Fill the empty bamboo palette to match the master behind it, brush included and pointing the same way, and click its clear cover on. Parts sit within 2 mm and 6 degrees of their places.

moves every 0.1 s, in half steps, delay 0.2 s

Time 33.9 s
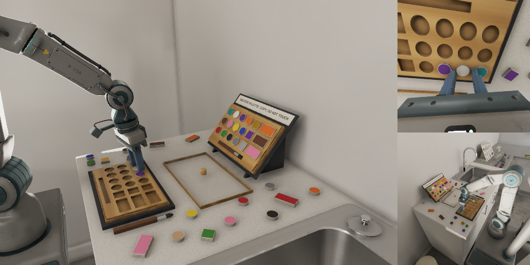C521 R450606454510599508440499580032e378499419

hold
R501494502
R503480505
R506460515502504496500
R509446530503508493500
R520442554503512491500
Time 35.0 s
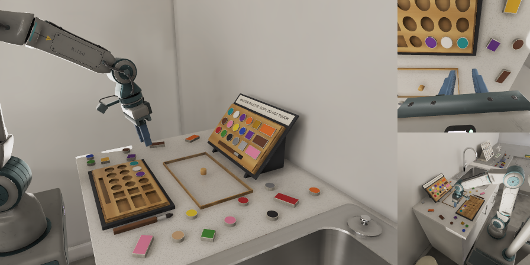C521 R458590473521597509452503588038e381499422

R564494590505522482500
R567498588505524482500
R572504584506524481500
R576512584506524481505
R580516579505522482500
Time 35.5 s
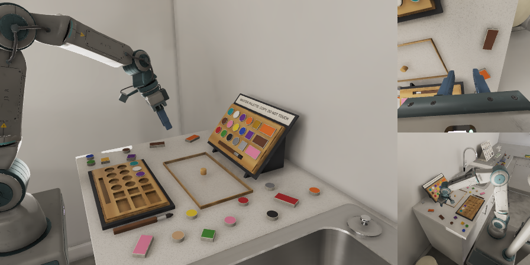C521 R476588499539592506473504596038e399504433

R582520575505522482500
R587524564505522482500
R593528555505520482500
R598532545505520482500e558562560
R597534536504518485500
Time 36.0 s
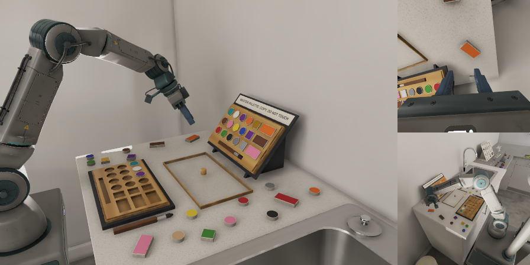C521 R497594518552585501493503600043e416516451

R598536527504516488500
R599538517504514488500
R589538507502508492500
R572534499
R552524494
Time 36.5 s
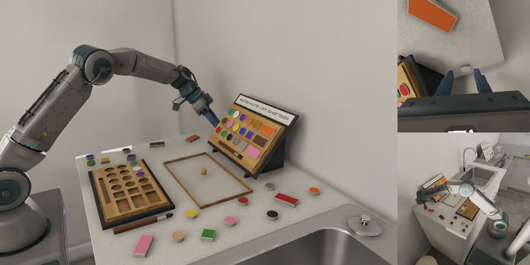C521 R522603525561579496507500600043e430534464

R533518492
R517508496
hold
hold
hold
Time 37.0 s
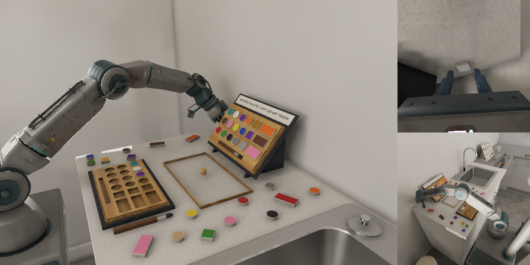C521 R530607525561579496507500600043e435541465

R500506500
R500512500
R500514500
R501510497
hold
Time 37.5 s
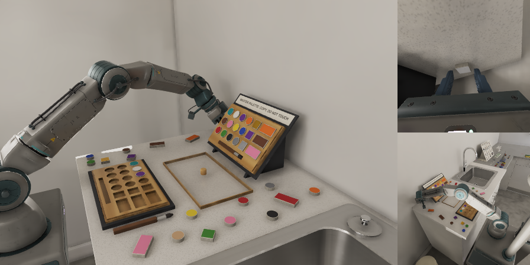C521 R530609525561579496507499600043e435541466

hold
R500500500
hold
R500500500500502500496
hold
R500500500500500500496
R500500500
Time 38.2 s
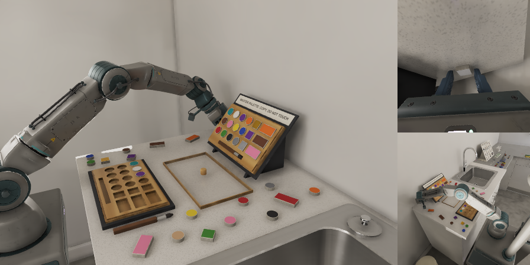C521 R530610524561579496508500600039e435541466

R500500500500500500496
hold
R500500500500500500496
hold
R500500500500500500496
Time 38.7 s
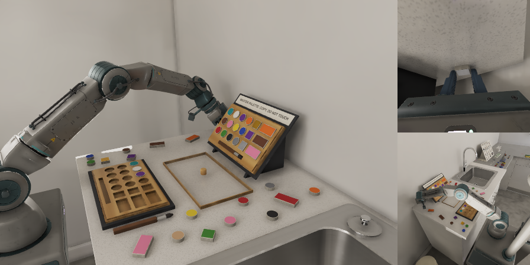C521 R530610525561579496508500600028e435541466

hold
hold
hold
R493494500
R483486500
R466472499
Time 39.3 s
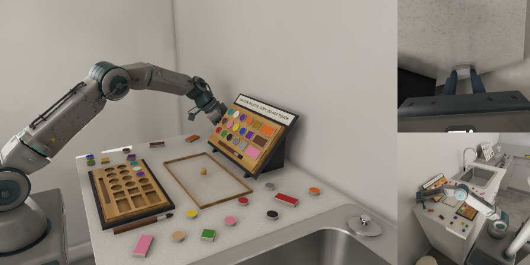C521 R529609525561579496508500600027e434541466

R452464497
R433458487500504500500
R418458476500508500500
R412456463500514500500e443432469
R417460453498518501500
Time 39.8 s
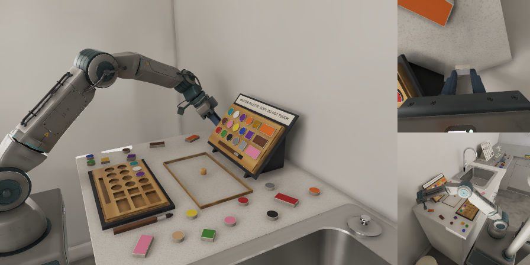C521 R513599521562579494511499599027e424528462

R420468443498522501500
R421476438499524503500
R423480429501526502500
R425482425500526500500
R428484423498526501500
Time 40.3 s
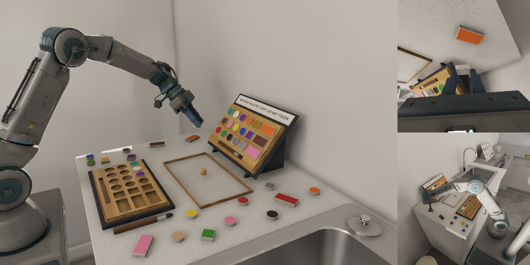C521 R492592505559579482530499595027e409514453

R433488422498528501500
R439492418498530501500
R439492413498530501500
R441492410499530503500
R444492407501530502500
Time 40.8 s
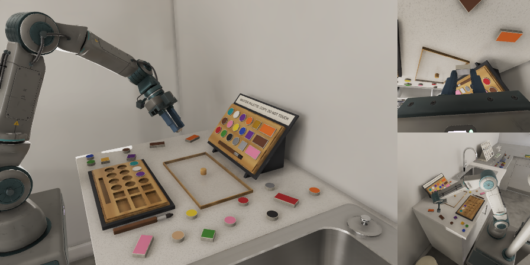C521 R475589484553579468553499585027e396505442

R446498406500530500500
R448502405498530501500
R449506404498530501500
R451506403498528501500
R451510400500528500500
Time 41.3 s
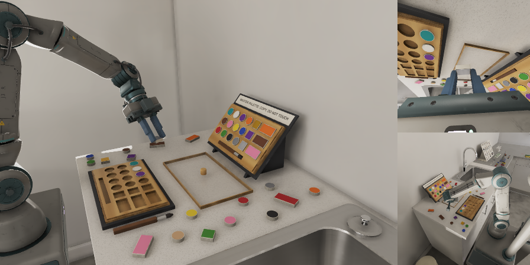C521 R463589462544579457571499570027e386500430

R452514402500526500500
R456516404498524501500
R458518406498524501500
R460524406501522502500
R465528410500518500500
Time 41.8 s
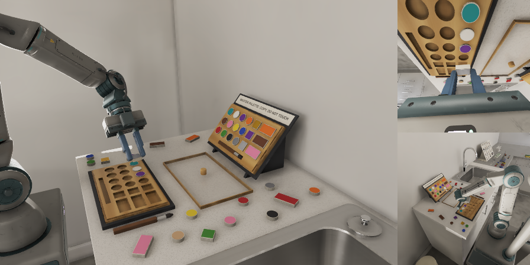C521 R452593436533579448585499552027e376498419

R474532426500514500500
R482534445500510500500
R490532468
R494526485
R499518496
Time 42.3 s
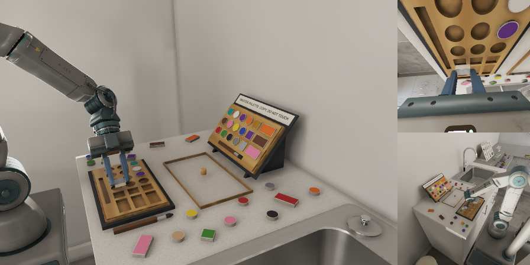C521 R445602419527579445590499543027e373498415

R500512500
R500506500
R500504500
hold
hold
